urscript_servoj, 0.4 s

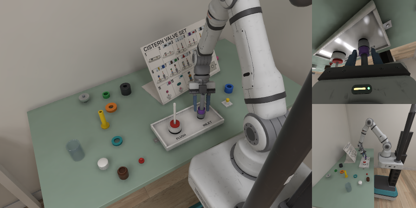R joints 8 36 123 12 50 9, 390 -10 869, -44 23 -87, -46 -89 0, 43. Torso joints 520. Base. Camera -195 442 1627, 66 -27 -70, -43 -90 -7
servoj([0.1423, 0.6204, 2.1490, 0.2165, 0.8809, 0.1529])
rq_move(154)
set_torso([0.520])
set_base([0.000, 0.000, 0.0000])

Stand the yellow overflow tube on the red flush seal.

servoj([0.1420, 0.4941, 2.1477, 0.1978, 1.0054, 0.1854])
